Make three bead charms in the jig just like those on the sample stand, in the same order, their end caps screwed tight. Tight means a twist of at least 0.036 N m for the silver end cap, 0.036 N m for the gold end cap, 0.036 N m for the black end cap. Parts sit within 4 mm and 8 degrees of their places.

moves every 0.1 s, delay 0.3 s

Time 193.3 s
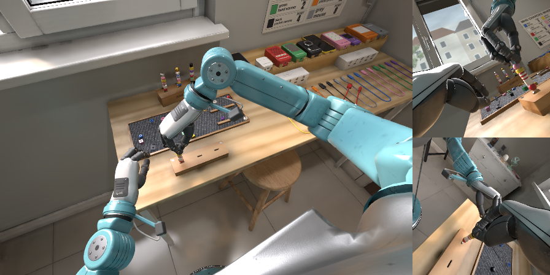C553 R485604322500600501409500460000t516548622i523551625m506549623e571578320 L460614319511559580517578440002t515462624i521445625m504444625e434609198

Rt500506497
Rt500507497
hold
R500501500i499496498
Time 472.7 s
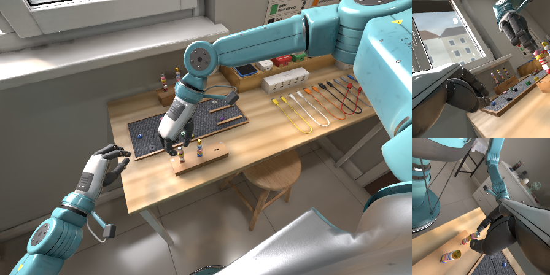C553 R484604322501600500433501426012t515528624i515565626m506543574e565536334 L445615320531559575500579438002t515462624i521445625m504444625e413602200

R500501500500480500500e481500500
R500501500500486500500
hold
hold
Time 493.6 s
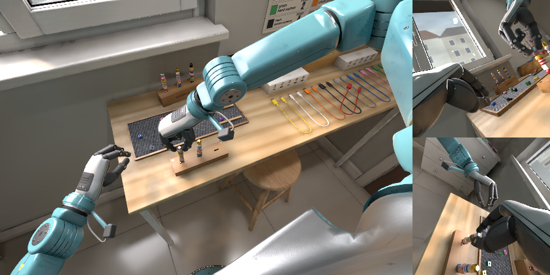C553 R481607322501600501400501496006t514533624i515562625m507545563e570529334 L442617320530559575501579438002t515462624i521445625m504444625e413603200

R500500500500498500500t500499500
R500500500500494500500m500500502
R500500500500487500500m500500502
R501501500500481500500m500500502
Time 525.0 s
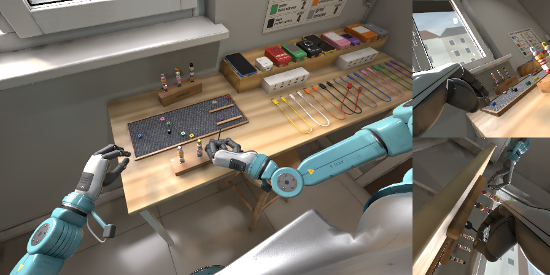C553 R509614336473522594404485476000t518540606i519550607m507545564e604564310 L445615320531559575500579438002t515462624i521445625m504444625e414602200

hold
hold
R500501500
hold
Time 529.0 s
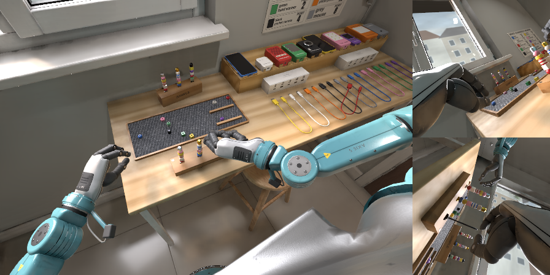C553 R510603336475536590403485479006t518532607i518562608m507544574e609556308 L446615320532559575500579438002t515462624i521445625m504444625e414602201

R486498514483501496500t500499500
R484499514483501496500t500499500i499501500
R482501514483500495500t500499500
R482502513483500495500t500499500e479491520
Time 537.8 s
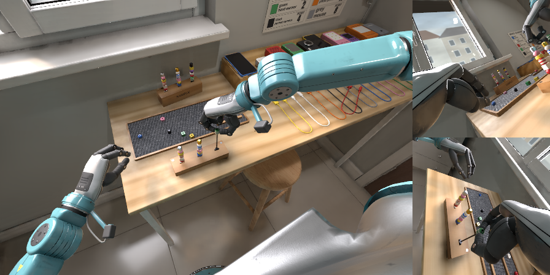C553 R509605335500600500407500536002t518534606i519558607m507544565e601537319 L446615320531559575500579438002t515462624i521445625m504444625e413601200

R500505500
R500505500
hold
hold
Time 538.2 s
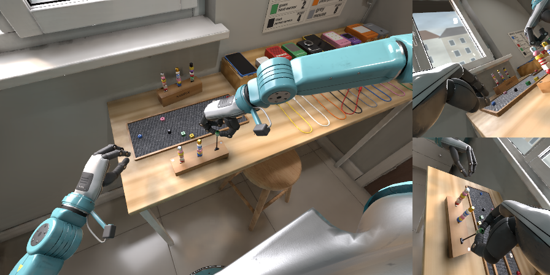C553 R509607335500600500407500536002t518534606i518557607m507545564e601538319 L446615320532559575500579438002t515462624i521445625m504444625e413601200

hold
Rt500501500i500498499
Rt499500500i500499500
Rt500499500i500501500
Rt500498500i500502500
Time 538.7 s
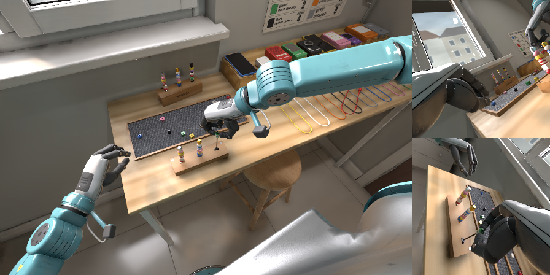C553 R509609335500600500407500536002t518534606i518557607m507545564e601539319 L446615320531559575500579438002t515462624i521445625m504444625e413601200

Rt501497500i500502500
Rt500497500i499503500
Rt500497500i499504500m500500502
Rt500499500m500499505
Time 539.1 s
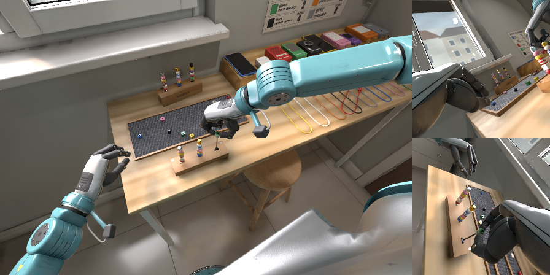C553 R509609335500600500407500536004t518533606i518559608m507545564e601539319 L446615320532559575500579438002t515462624i521445625m504444625e413601200

Ri500502500m500500506
Rm500500506
Rm500500505
hold
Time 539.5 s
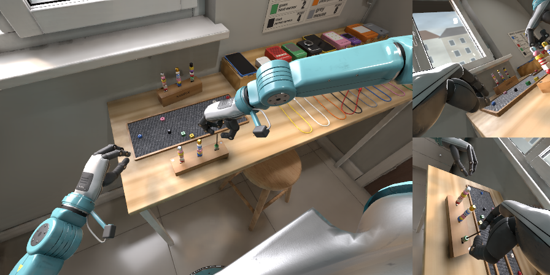C553 R509609335500600500407500536009t518530606i518562608m507545565e601539319 L446615320532559575500579438002t515462624i521445625m504444625e413601200

Rm499499502
hold
Rm500500501
R500499500
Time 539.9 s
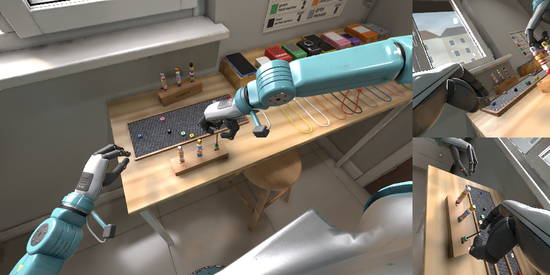C553 R509609335500600500407500536009t518530606i518564608m506544573e601539319 L446615320532559575500579438002t515462624i521445625m504444625e413601200

R501494500
R501488502e502493499
R502489511500504500500
R503494521500509500500
R505498526500514500500
R506499527500516500500
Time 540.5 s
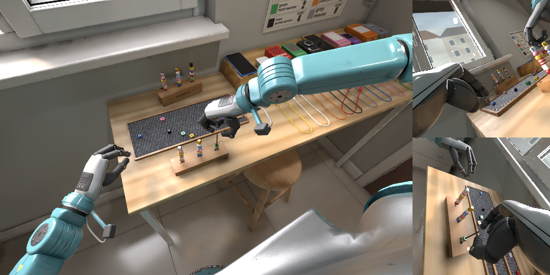C553 R509606335500600500407500536009t518530606i518564608m506544574e601537319 L446615320531559575500579438002t515462624i521445625m504444625e413602200

R505500526500517500500
R505500526500517500500
R505501526501518500500
R506500526501518500500
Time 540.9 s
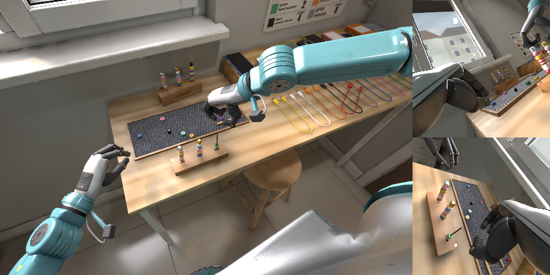C553 R511604343500600500413500549009t518530606i518564608m506544574e601536319 L446615320531559575500579438002t515462624i521445625m504444625e413601200

R506500526500517500500
R506500527500517500500
R506501527501517500500
R507502527501517499500e489498506
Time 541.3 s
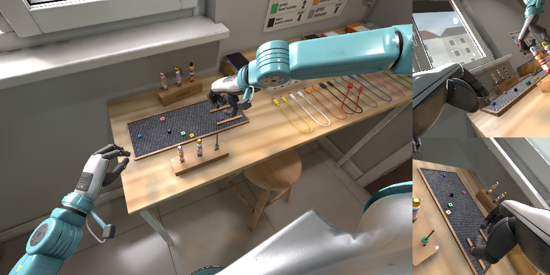C553 R513604355500600500430500571009t518530606i518564608m506544574e599537321 L446615320531559575500579438002t515462624i521445625m504444625e413601200

R506504528500517499500
R506507529500517500500
R506510529501517500500
R507510530501517500500
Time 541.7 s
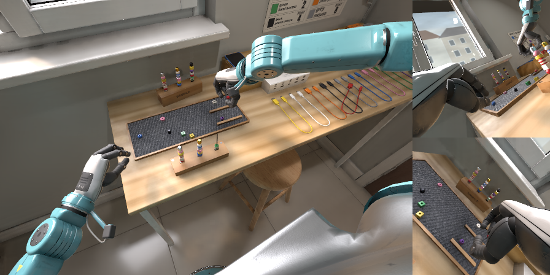C553 R516605367500600500449500586009t518530606i518564608m506544574e596537323 L446615320532559575500578438002t515462624i521445625m504444625e414601200

R508509529500517500500
R508509528500517500500
R506508525501516500500
R504508522501514500500e483502508
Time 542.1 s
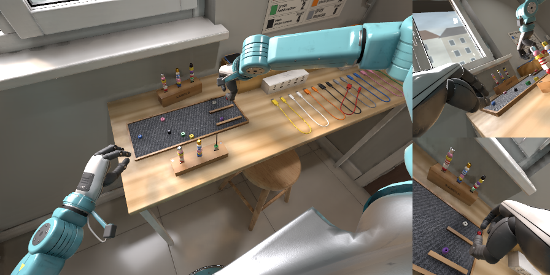C553 R514611380500600500471500596009t518530606i518564608m506544574e586541328 L442618320530559575501579438002t515462624i521445625m504444625e413603200

R503506516501510499500
R502504511501506499500
R502501505500503500500
hold
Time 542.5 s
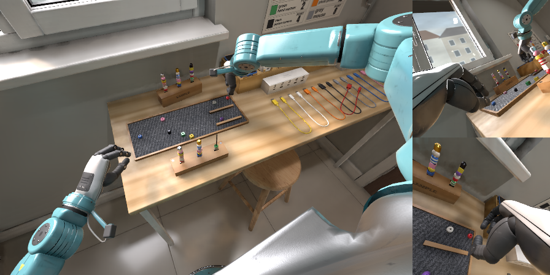C553 R517615391500600500493500600009t518530606i518564608m506544574e580543331 L442618320530559575501579438002t515462624i521445625m504444625e413603200

hold
R499500500
hold
Rt499499501i499502502
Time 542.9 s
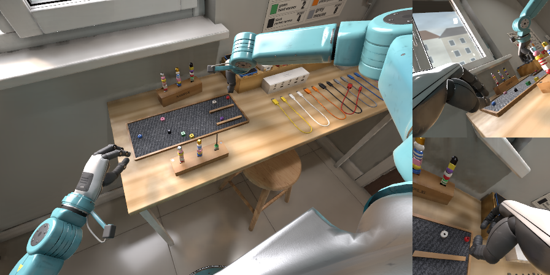C553 R522613393500600500501500600009t518530606i518564608m506544574e580541330 L445615320531559575500579438002t515462624i521445625m504444625e413601200

Rt500493509i498510511
Rt501479517i497525517
Rt499467516i498533513
Rt498468507i500526504
Rt498479500i501513499
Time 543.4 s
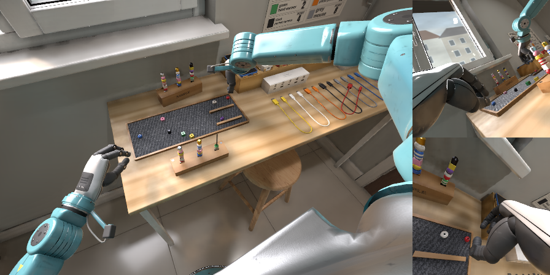C553 R522613393500600500501500600013t518528609i517567612m506544574e580541330 L446615320532559575500579438002t515462624i521445625m504444625e413601200

Rt498490498i501507498
hold
hold
hold
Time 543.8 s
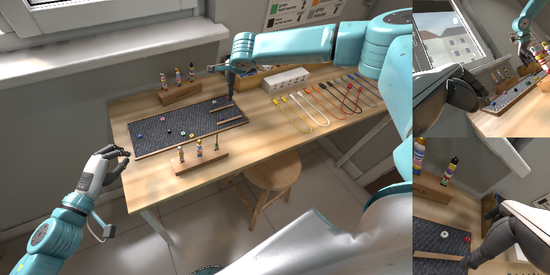C553 R522613393500600500501500600068t516490624i515603625m506544574e580541330 L446615320532559575500579438002t515462624i521445625m504444625e413601200

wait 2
Rt500510502i500489502
R501501501t500515502i500484502
Rt500516501i500484501
Rt500511500i500488500
Rt500510500i500488500
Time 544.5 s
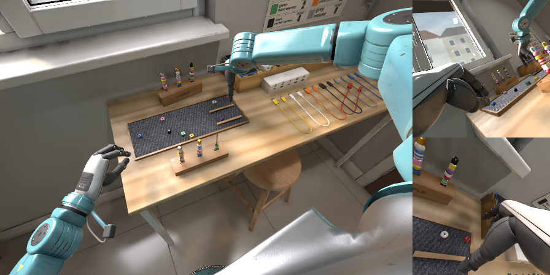C553 R522613393500600500501500600068t515490623i516603624m506544574e580541330 L446615320532559575500579438002t515462624i521445625m504444625e413601200

Rt500512500i500488500
Rt500512500i500488500
Rt500510500i500488500
Rt500509500i500488500
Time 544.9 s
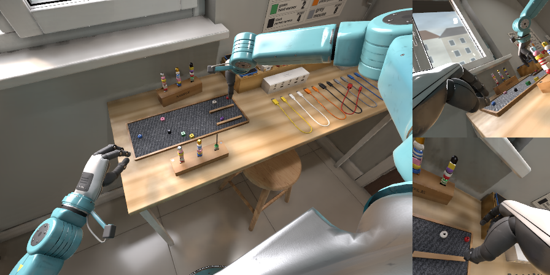C553 R522614393500600500501500600044t515506625i516585625m506544574e580541330 L446615320532559575500579438002t515462624i521445625m504444625e413601200

Rt500509500i500495500
Rt500510500i500495500
Rt500503499i500495499m500500499
Rt500501500i500499500m499500500
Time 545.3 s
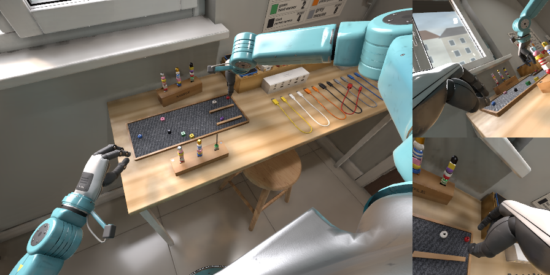C553 R522614393500600500501500600020t515521625i516568626m506544574e580541330 L446615320532559575500579438002t515462624i521445625m504444625e413601200

Rt500501500i500499500
Rt500506499i500496499m500500499
Rt500503500i499500500m501500500
hold
